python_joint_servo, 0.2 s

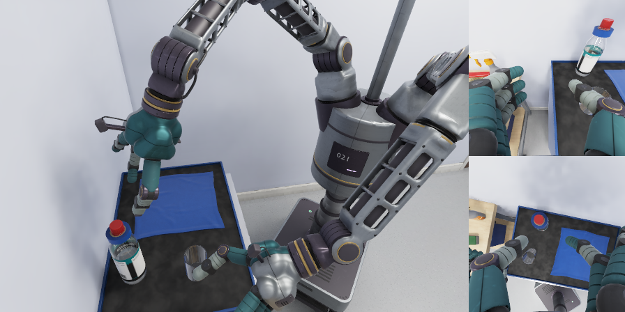R joints 12 44 14 69 129 -55 -38, 932 -400 326, 33 -23 -92, -55 -84 1, 94, tips 0 -62 232, 37 164 207, 0 60 235, -37 159 211. L joints -5 67 -4 78 116 30 -66, 1000 -128 162, 64 -64 -43, -71 -71 0, 110, tips 0 71 232, 37 -68 235, 0 -68 235, -37 -68 235. Torso joints 306. Camera 1224 85 834, -67 -42 -61, -55 84 2
right.servo_j([0.209, 0.761, 0.238, 1.207, 2.245, -0.951, -0.665])
right.gripper.move(0.094)
right.move_thumb(0.000, -0.062, 0.232)
right.move_index(0.037, 0.164, 0.207)
right.move_middle(0.000, 0.060, 0.235)
right.move_ring(-0.037, 0.159, 0.211)
left.servo_j([-0.092, 1.177, -0.068, 1.369, 2.029, 0.523, -1.145])
left.gripper.move(0.110)
left.move_thumb(0.000, 0.071, 0.232)
left.move_index(0.037, -0.068, 0.235)
left.move_middle(0.000, -0.068, 0.235)
left.move_ring(-0.037, -0.068, 0.235)
torso.move(0.306)

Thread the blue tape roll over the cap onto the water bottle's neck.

right.servo_j([0.210, 0.671, 0.223, 1.329, 2.272, -0.941, -0.650])
right.move_thumb(0.000, -0.063, 0.232)
right.move_ring(-0.037, 0.163, 0.207)
left.servo_j([-0.093, 1.179, -0.069, 1.367, 2.035, 0.522, -1.149])
left.gripper.move(0.111)
left.move_thumb(0.000, 0.071, 0.231)
left.move_middle(0.000, -0.067, 0.235)
